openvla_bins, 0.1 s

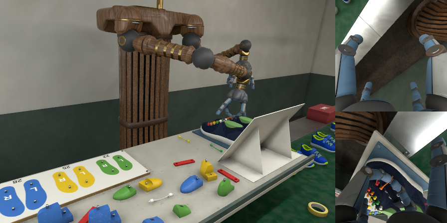R 396 37 1504, -27 96 8, 56 22 -80, 5, tips 0 -12 163, 134 0 167, 0 12 163, -129 0 170. L 544 -205 1824, -5 95 31, -79 15 -60, 195, tips 0 110 179, 110 0 179, 0 -110 179, -110 0 179. Base. Camera 557, 4 -95 -31

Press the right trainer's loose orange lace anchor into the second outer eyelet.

127 126 126 117 126 134 0 128 128 128 126 128 129 128 128 128 128 128 128 128 128 128 128 128 128 255 128 128 128 128 128 128 128 128 128 128 128 128 128 128 128
